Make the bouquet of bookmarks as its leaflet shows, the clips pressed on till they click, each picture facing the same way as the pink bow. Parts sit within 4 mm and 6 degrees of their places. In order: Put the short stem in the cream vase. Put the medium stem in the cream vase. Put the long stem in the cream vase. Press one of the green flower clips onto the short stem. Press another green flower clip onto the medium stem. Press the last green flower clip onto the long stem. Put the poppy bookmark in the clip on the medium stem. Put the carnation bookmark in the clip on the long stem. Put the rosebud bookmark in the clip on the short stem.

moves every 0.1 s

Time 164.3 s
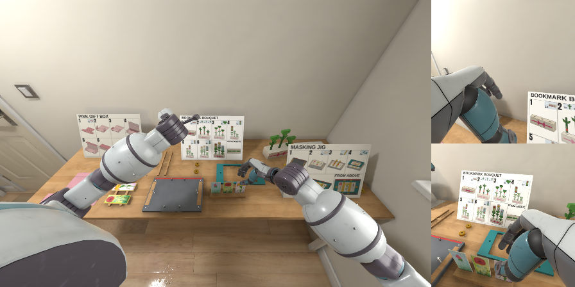C542 R530652356450586505502496600026t521535653i530581655m506581655e628630239 L447609405500583555564543436052t521491653i521393655m509446593e373623304 E519542

hold
hold
hold
R480497499502500499500
R462496498503500498500
R463505499
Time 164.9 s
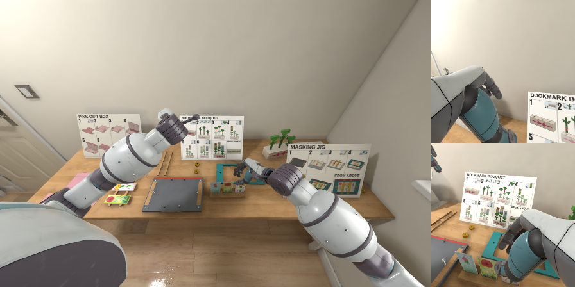C542 R525651356450587506502494600026t521535653i530581655m506581655e623634242 L447609405500583555564543436052t521491653i521393655m509446593e372623304 E519542

R476516500501500499500
R488522500501500500500e491508497
R495520500e496505495
R498516500e497504495
R498515500e496505495
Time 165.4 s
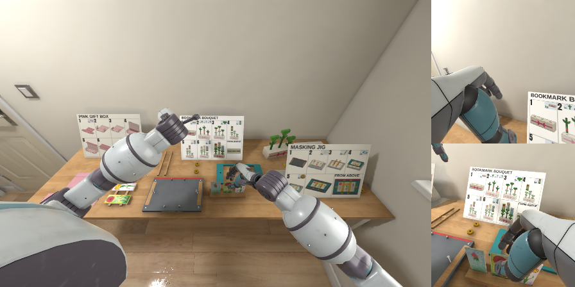C542 R516659356452587508502492600026t521535653i530581655m506581655e618639242 L447609405500583555564543436052t521491653i521393655m509446593e373623304 E519542

R498511501
R498508500
R499505500
hold
hold
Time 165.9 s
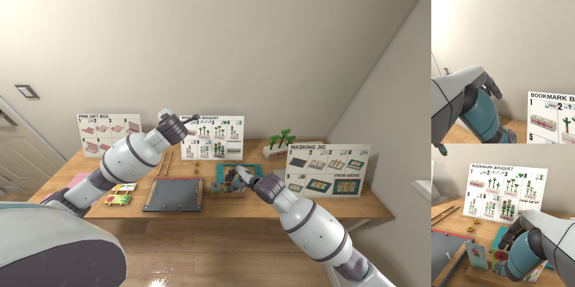C542 R515664356451587508502492600026t521535653i530581655m506581655e617640241 L447609405500583555564543436052t521491653i521393655m509446593e373623304 E519542

Rt500502500i500498500m500498500
Rt500506500i500495500m500495500
Ri500495500m500495500
Rt500505500i500494500m500495500
Rt500505500i500494500m500495500
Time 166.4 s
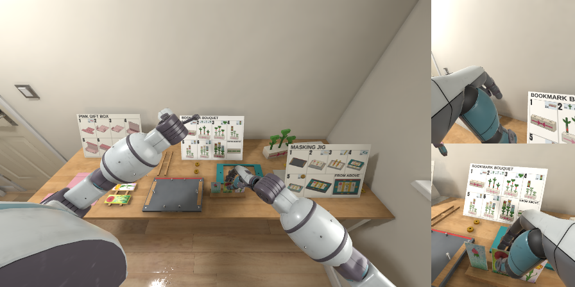C542 R515664356451587508502492600014t521541653i530574655m506575655e617640241 L447609405500583555564543436052t521491653i521393655m509446593e373623304 E519542

Rt500504500i500494500m500495500
Rt500505500i500494500m500495500
Rt500505500i500494500m500495500
Rt500505500i500494500m500495500
Rt500505500m500495500
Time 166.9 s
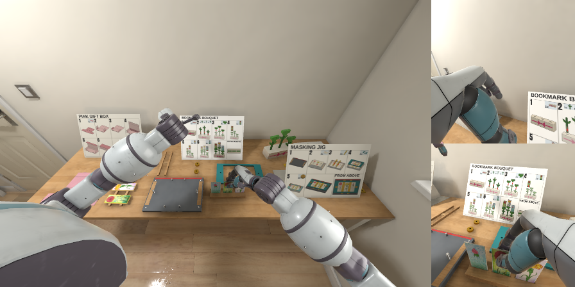C542 R515664356451587508502492600000t522547654i530566655m506567655e617640241 L447609405500583555564543436052t521491653i521393655m509446593e373623304 E519542

R500499500t500506498i500495498m500498499
R500496500t502520492i499487494m500495496
R500492500t504532485i499479489m501491494
R500488500t505535483i498476488m501489494
R500485499m501488494
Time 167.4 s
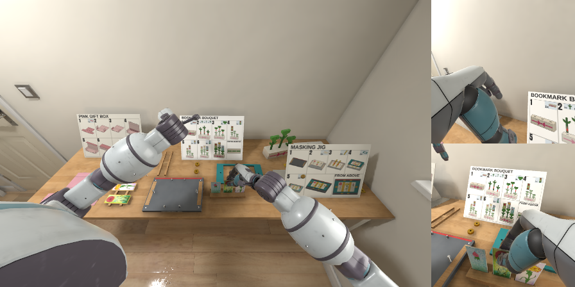C542 R515661356451587508502492600000t520550652i527565654m506567654e617639242 L447609405500583555564543436052t521491653i521393655m509446593e373623304 E519542

R500482499
R499481499
R500488499
R500495500
hold
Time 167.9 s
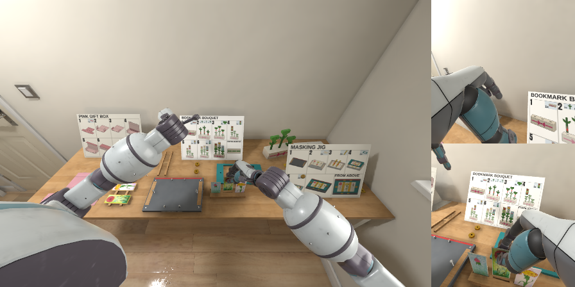C542 R515654356451587508502492600000t522550653i531565654m506566654e618638244 L447609405500583555564543436052t521491653i521393655m509446593e373623304 E519542

hold
R512486512500499500500
R524473524500498500500
R535469534500497500500
R538477537499497500500
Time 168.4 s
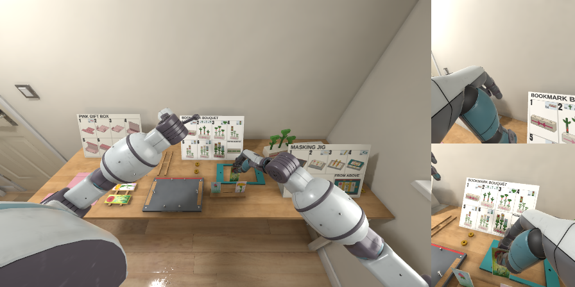C542 R526644366451587506499492600000t522550653i531565654m506566654e623631250 L447609405500583555564543436052t521491653i521393655m509446593e373623304 E519542

R540479539499497500500e518471522
R540478539499497500500
R540479539500497500500
R539480538500497500500
R539481538500497500500
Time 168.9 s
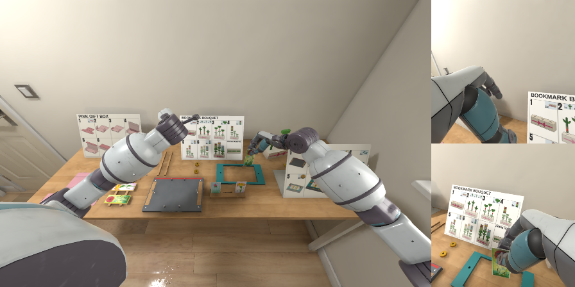C542 R544635384451587502494494600000t522550653i531565654m506566654e629617261 L447609405500583555564543436052t521491653i521393655m509446593e373623304 E519542

R540480539500498500500
R540480539500498500500
R539480539500497500500
R539481539500497500500
R540481539500498500500
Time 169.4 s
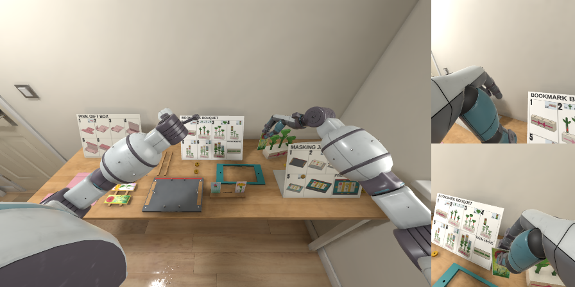C542 R567623407450587499488494599000t522550653i531565654m506566654e628606274 L447609405500583555564543436052t521491653i521393655m509446593e373623304 E519542

R540481538500498499500
R540481539500498499500
R539482539500498499500e486469534
R538487539500497499500e483467536
R535500535e479473533
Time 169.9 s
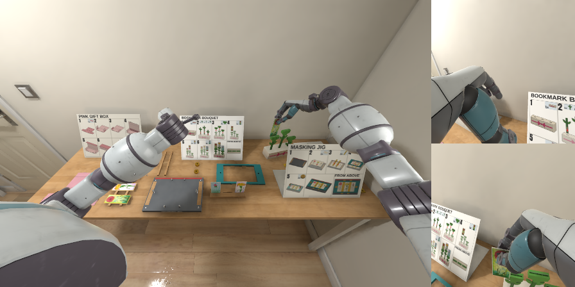C542 R588615427451587496482495598000t522550653i531565654m506566654e621592292 L447609405499583555564543436052t521491653i521393655m509446593e373623305 E519542

R528514528500499499500e478482527
R516512516
hold
hold
hold
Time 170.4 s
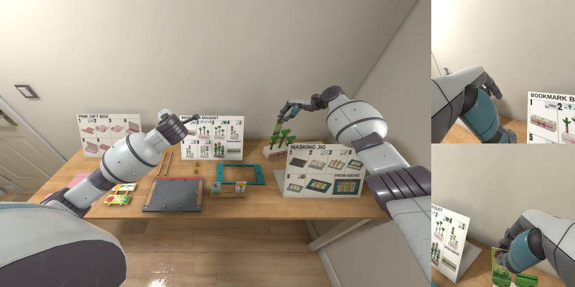C542 R594619433451587495482495598000t522550653i531565654m506566654e615586300 L447609405500583555564543436052t521491653i521393655m509446593e373623305 E519542

hold
R500502501
R501503501
R501504500501500500500
R501504499502500500500
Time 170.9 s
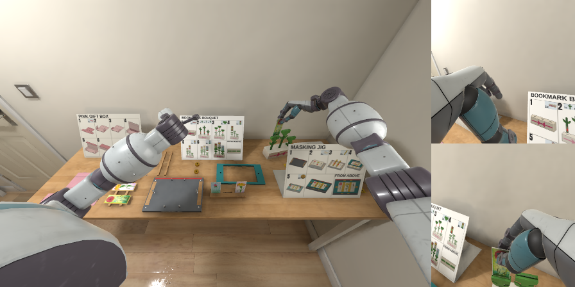C542 R595620433451587496482494598000t522550653i531565654m506566654e615587299 L447609405500583555564543436052t521491653i521393655m509446593e373623304 E519542

R501505499503500500500
R501505499i497475488
R500507500
R500506501
R500507501
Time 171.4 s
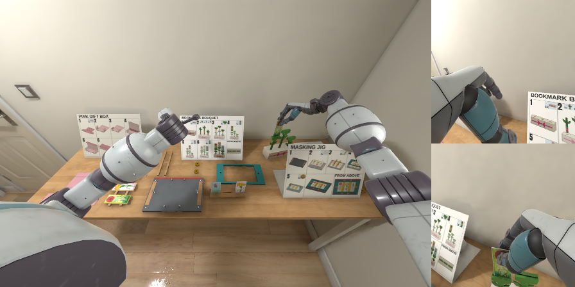C542 R595622433451587498482492598000t521550653i530565655m506566654e616589298 L447609405500583555564543436052t521491653i521393655m509446593e373623304 E519542

R500508500
R500510500
R501500500
hold
hold
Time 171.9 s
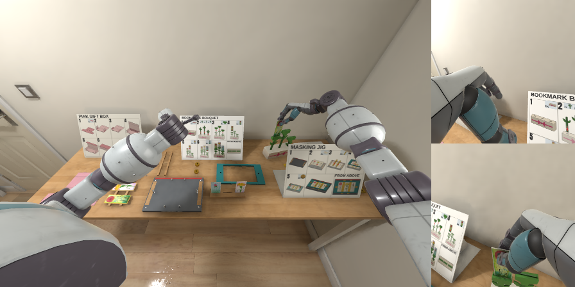C542 R595622433452588498482492598000t521550653i530565655m506566653e615590298 L447610405500583555564543436052t521491653i521393655m509446593e373623304 E519542

hold
hold
hold
R500497500
R500495500
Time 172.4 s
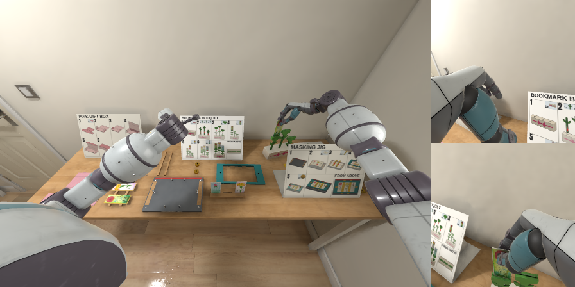C542 R595622433452588498482492598000t521550653i530565655m505566654e615589298 L447609405500583555564543436052t521491653i521393655m509446593e373623304 E519542

R500495500
hold
hold
hold
hold
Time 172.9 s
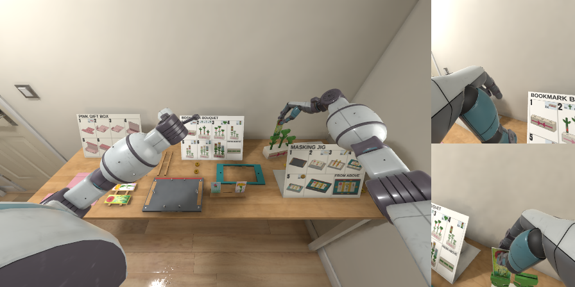C542 R595621433451587498482492598000t521550653i530565655m505566654e616589298 L447609405500583555564543436052t521491653i521393655m509446593e373623304 E519542

hold
R500501500
hold
R500501500
Rm501489495
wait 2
L500500500
